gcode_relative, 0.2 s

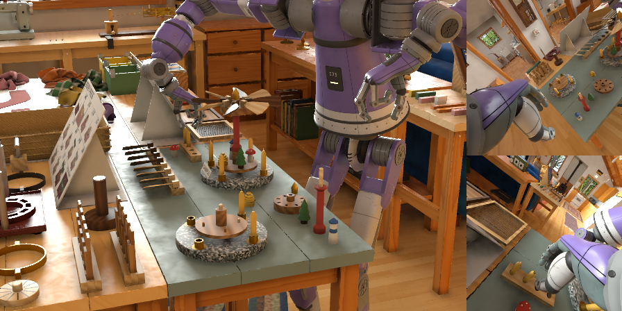R 132 -505 103, 0 0 -100, -86 51 0, 27, tips 15 26 125, 24 68 125, 6 68 125, -10 40 66. L 360 326 327, 0 0 -100, -70 71 0, 44, tips 15 -17 124, 23 -76 125, 6 -76 126, -10 -40 66. Base. Camera 1581 1000 701, -70 -63 -32, -67 75 -2

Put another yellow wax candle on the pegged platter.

T1 G91 G1 X-0.4 Y0.2 Z-1.6 A0.0 B0.0 C0.0 S27.3
T2 G91 G1 X0.0 Y0.0 Z0.0 A0.0 B0.0 C0.0 S43.8
